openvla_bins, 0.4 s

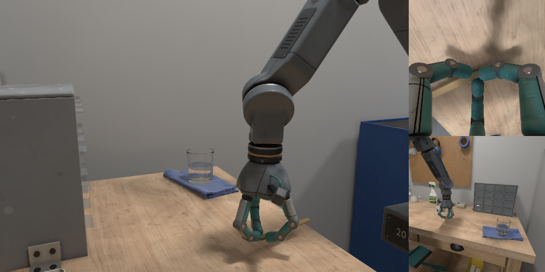R 104 190 631, -1 98 18, -92 -8 39, 10, tips 0 -15 132, 9 6 131, -11 8 132. Camera 339, -1 -98 -20

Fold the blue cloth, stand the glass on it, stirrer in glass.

112 67 149 106 114 155 0 128 128 128 128 128 129 127 127 128
